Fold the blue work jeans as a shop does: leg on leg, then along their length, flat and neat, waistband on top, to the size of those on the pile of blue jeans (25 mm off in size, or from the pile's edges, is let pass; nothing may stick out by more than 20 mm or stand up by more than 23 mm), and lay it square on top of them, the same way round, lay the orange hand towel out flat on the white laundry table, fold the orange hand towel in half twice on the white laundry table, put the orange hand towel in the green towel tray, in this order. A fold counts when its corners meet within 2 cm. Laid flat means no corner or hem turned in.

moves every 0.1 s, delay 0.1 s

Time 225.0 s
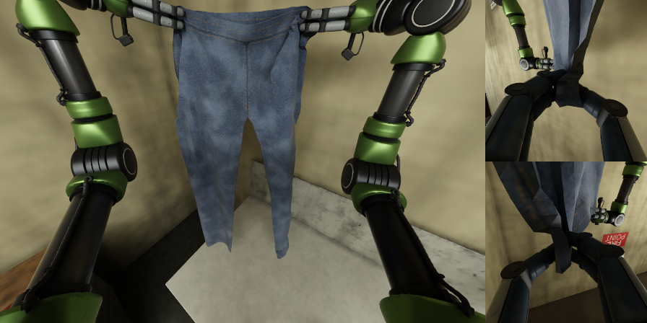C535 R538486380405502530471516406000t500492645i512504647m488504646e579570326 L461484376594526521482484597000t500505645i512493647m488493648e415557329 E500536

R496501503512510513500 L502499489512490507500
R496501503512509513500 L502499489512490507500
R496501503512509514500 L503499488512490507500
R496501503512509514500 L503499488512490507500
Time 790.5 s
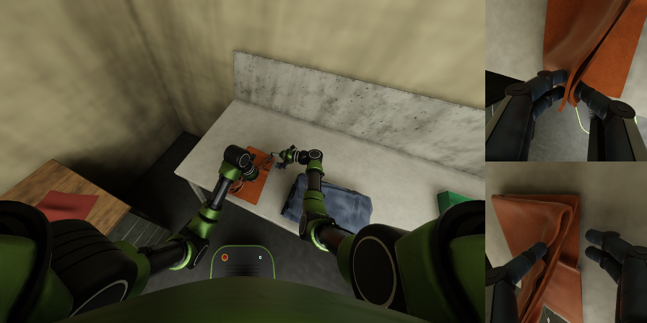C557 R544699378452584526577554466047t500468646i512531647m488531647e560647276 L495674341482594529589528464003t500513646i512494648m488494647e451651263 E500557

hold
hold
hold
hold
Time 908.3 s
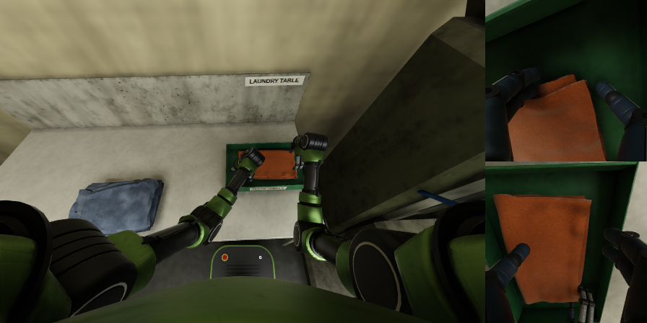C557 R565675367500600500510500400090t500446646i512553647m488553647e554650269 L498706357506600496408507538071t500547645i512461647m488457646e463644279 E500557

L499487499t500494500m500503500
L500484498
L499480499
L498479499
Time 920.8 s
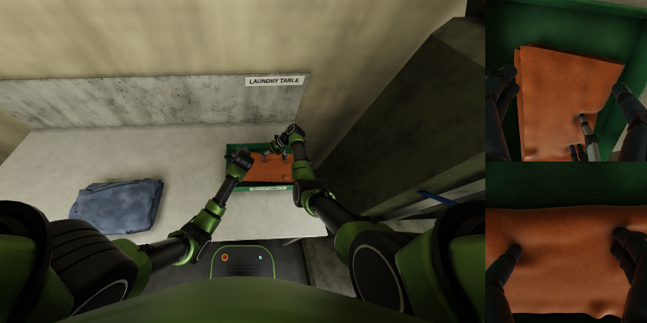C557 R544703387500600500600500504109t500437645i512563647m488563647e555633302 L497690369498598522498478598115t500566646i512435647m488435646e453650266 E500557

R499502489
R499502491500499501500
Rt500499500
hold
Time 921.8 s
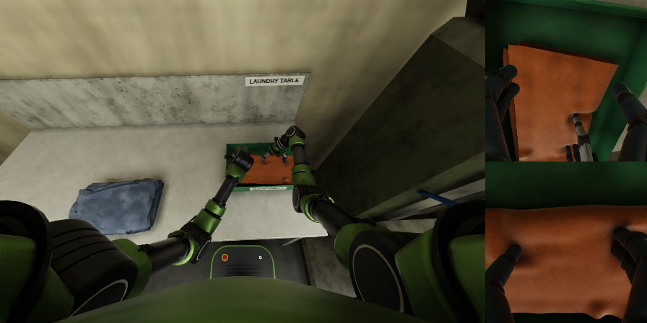C557 R544703384500600500600500505110t500436646i512563647m488563646e555636298 L497690369498598522498478598115t500566646i512435647m488435646e453650266 E500557

R500495497499501501500t500503500i500495500m500496500 L500501505499500499500t500492500i500508500m500509500
R500491497499503501500i500496500 L500503510499501499500t500488500i500511500m500513500
R501486499499505500500i500495500m500495500 L501503514498501499500t500488500i500511500m500513500
R504485500499510499500t500503499i500495500m500495500 L501504515498502500500t500488500i500511500m500513500
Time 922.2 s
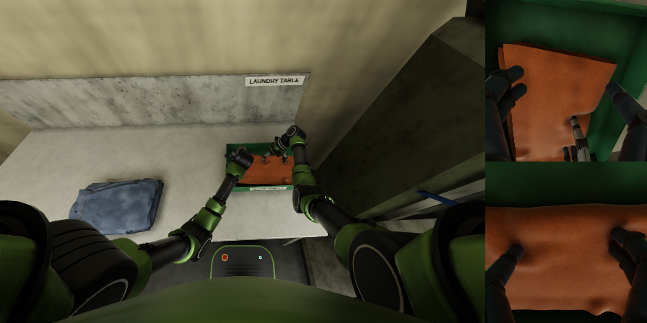C557 R544702383500600499600500503104t500438646i512560646m488560646e555636298 L497690371499598521499479598093t500556646i512445647m488447646e454650268 E500557

R506485502499515498500t500507499i500495500m500495500 L502504515t500488500i500511500m500513500
R508487502499520498500t500504500i500495500m500495500 L503504515499502500500t500488500i500512500m500511500
R509488502499523497500t500505500i500494500m500495500 L503503514t500488500i500512500
R510489501500524497500t500506500i500494500m500495500 L503503515500502500500t500490500i500512500m500505500
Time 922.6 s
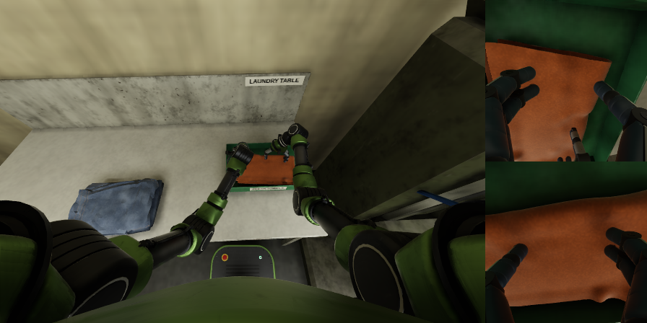C557 R546697384501600498599498486094t500444645i512554646m488554646e555637296 L498692376499598519501481598065t500541646i512458647m488461646e455648273 E500557

R510489502500524497500t500505500i500494500m500495500 L503504514t500493500i500512500m500508500
R511491502499524497500t500505500i500494500m500495500 L503504514500502500500t500495500i500510500m500510500
R512492502499524496500t500505500m500495500 L503504513t500495500i500508500m500508500
R511494503499524497500m500498500 L502504512499501500500t500495500
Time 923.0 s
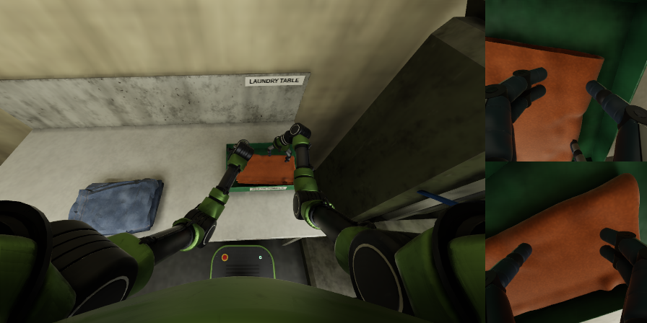C557 R550694385504600496592495460081t500449645i512547646m488548646e555639293 L499693381500598518503482598046t500533646i512470647m488469646e457646277 E500557

R510496503498524497500t500509500i500494500m500493500 L502503510499501500500t500495500i500506500m500505500
R510497503498524497500t500505500i500495500m500495500 L502504509499501500500t500494500i500504500m500505500
R510498503497524497500t500501500i500499500m500499500 L502504508t500499500i500501500m500501500
R510499503498524497500t500507500i500494500m500494500 L502505507499501500500t500494499i500504499m500504500
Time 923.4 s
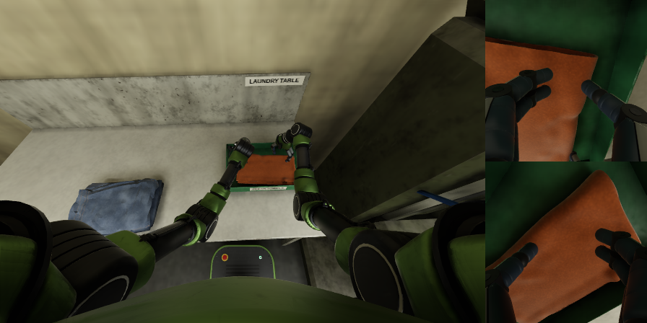C557 R554693386506600492577491437069t500457645i512542646m488543646e555640292 L500695384500599517504483598034t500526646i512476647m488475646e459644281 E500557

R510499503498525498500t500504500i500497500m500496500 L501505507499501500500t500498500i500501500m500502500
R510499503498525498500t500505500i500495500m500495500 L502505507499502500500t500495499i500504499m500503499
R510499503498524498500t500501500i500499500m500499500 L502506506t500501500i500499500m500501500
R510500503497524497500t500507499i500495500m500495500 L502506506499501499500t500501500
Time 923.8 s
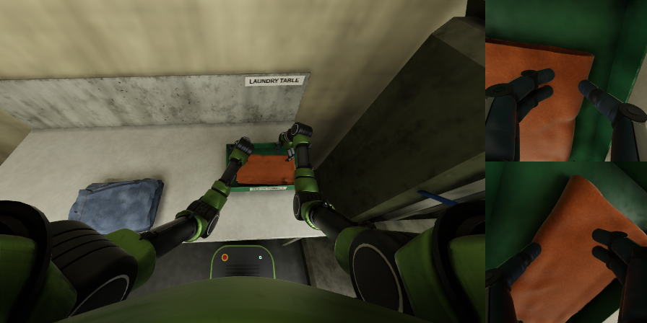C557 R558693387505599488556487418061t500461645i512538646m488539646e556640292 L501697387500599516505484599028t500523645i512479646m488477646e460643284 E500557

R509500503497524497500t500502500i500497500m500497500 L501506506499501499500
R510501503497524497500t500506500i500495500m500495500 L501506506
R510503503498524498500t500499500i500499500m500499500 L501508505499501500500
R510506503498522498500t500499500 L501509503
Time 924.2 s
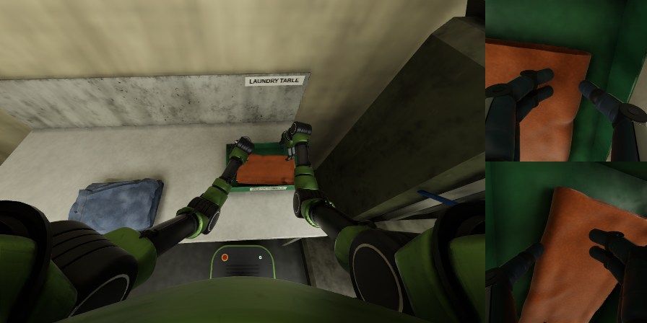C557 R561694388504598483532482407053t500465645i512535646m488535646e556638294 L501699389501599515506485599030t500524645i512477646m488477646e461641286 E500557

R509507503498519499500i500501500 L501509501
R507507503498514499500 L500508499
R505505502499511499500 L500506499
hold
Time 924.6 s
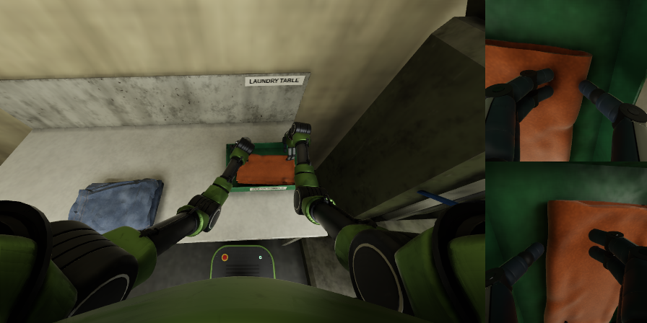C557 R564696389501598480512480403054t500464645i512535646m488535646e556637296 L502702390500599514507486599030t500524645i512477646m488477646e461640288 E500557

R500501499
R499500499 Lm500499500
hold
hold
hold
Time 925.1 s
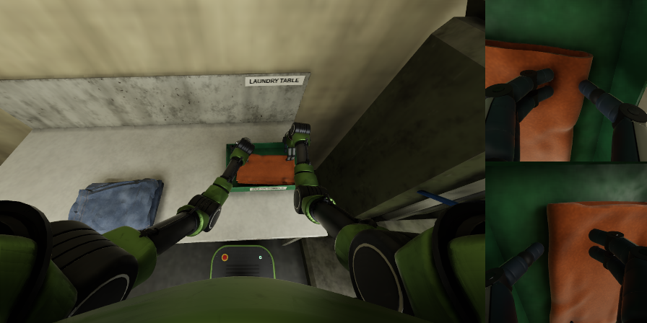C557 R565697390501598479508479402054t500464645i512535646m488535646e556637297 L502703390500599514507486599030t500524645i512477646m488477646e462640288 E500557

hold
L499500499i500500501m500499501
L499501499
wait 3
L500501498i500499500
L500501496
L500501494
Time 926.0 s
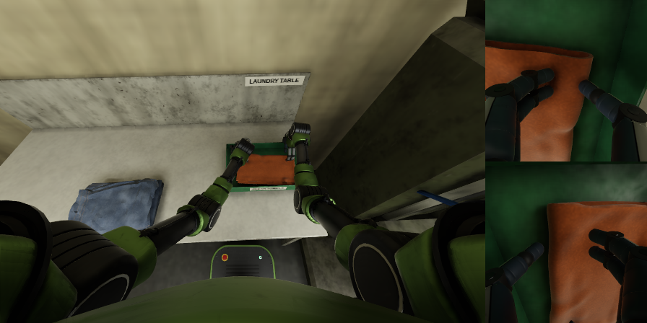C557 R565697390501598480508480402054t500464645i512535646m488535646e556637297 L502703390500599514507486599030t500524645i512477647m488477647e461640288 E500557

L500500493i500499500m500498500
L500500492
L500500491i500498500
L500501490
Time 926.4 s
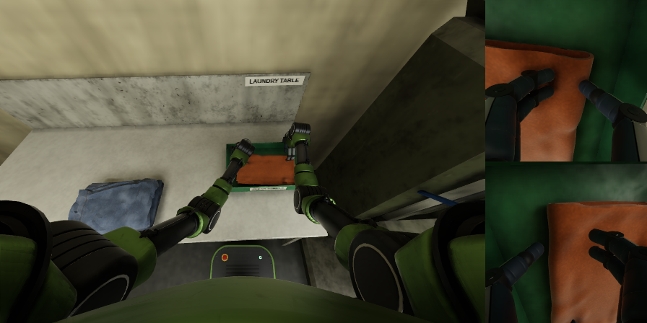C557 R565697390501598480508480402054t500464645i512535646m488535646e556637297 L502703388500599514507486599029t500524645i512478646m488478646e461641287 E500557

L499501490
L499501490
L500500490m500497500
L500500491i500497501m500497501
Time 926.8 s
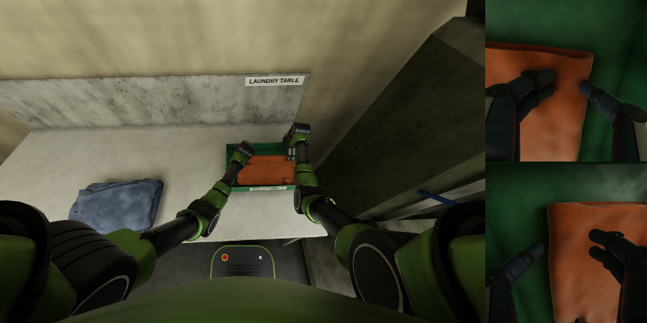C557 R565697390501598480508480402054t500464645i512535646m488535646e556637297 L502704385500599514507486599029t500524645i512478646m488478646e460642284 E500557

L500501492
L500501494m500497501
hold
hold
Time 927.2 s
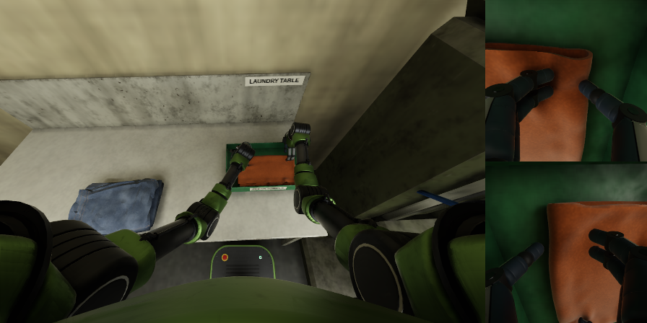C557 R565697390501598480508480402054t500464645i512535646m488535646e556637297 L502704383500599514507486599030t500524645i512477646m488477646e460643282 E500557

Lm500497501
hold
Li500497501
Lt500505500i500492501m500492501
R499500499 L500498502502499500500t500506500i500489501m500488501
R499501499 L500496505t500504500i500491501m500490501
R499503498 L500495507t500509500i500484500m500483500
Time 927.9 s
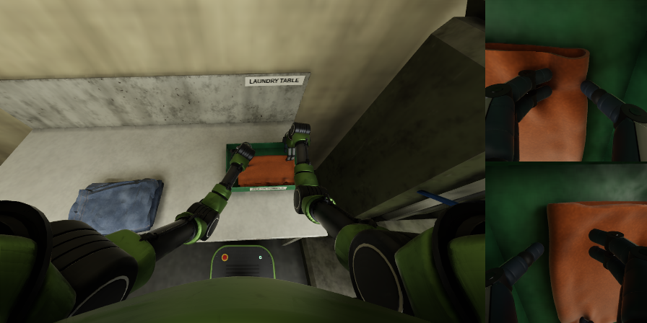C557 R565697390501598480508480402054t500464645i512535646m488535646e556637297 L502704383500599514507486599037t500528645i512474647m488474647e460643282 E500557

R499505498 L500496508499499500500i500485499m500485499
R500507498 L499499506495498500500i500487499m500486499
R499507498 L499502504490498500500
R499508498 L499503503486498500500i500497500m500496500
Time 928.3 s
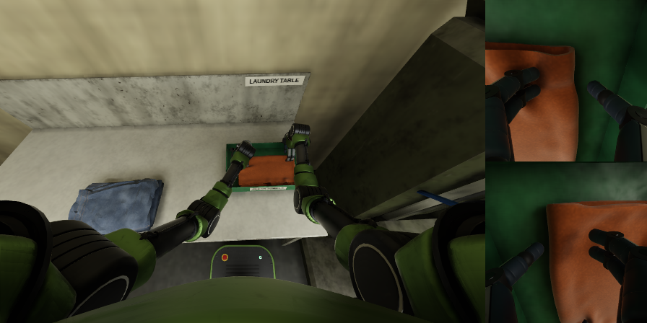C557 R565699390501598480508480402054t500464645i512535646m488535646e556637297 L502703386500599514505486599059t500536645i512459646m488459646e461642285 E500557

R498508498 L500504502483498500500i500500501m500499500
R498508498 L499504501483499500500i500502500m500501500
R498506498 L499504501484499500500i500504500m500503500
R499504498 L499504500486499500500i500505500m500504501
